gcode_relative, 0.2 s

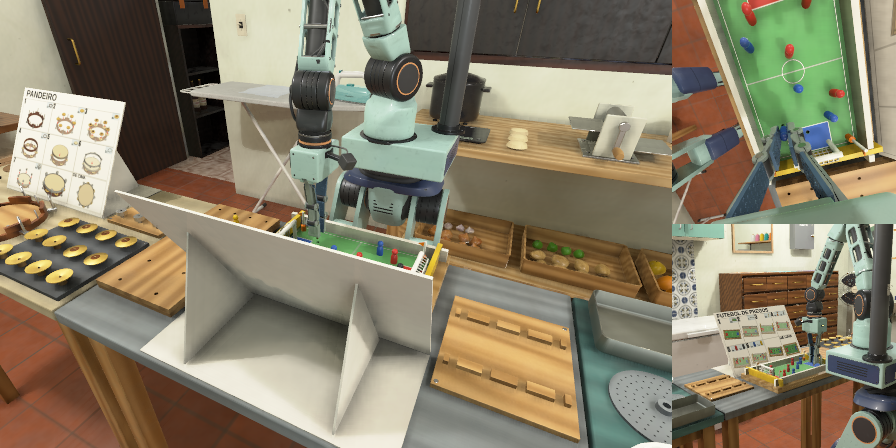R 348 -49 888, 0 0 -100, 100 -1 0, 13. Base. Camera 960 275 1296, -79 -36 -50, -42 91 1

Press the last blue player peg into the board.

G91 G1 X0.2 Y-0.3 Z-3.9 A0.0 B0.0 C0.0 S0.0
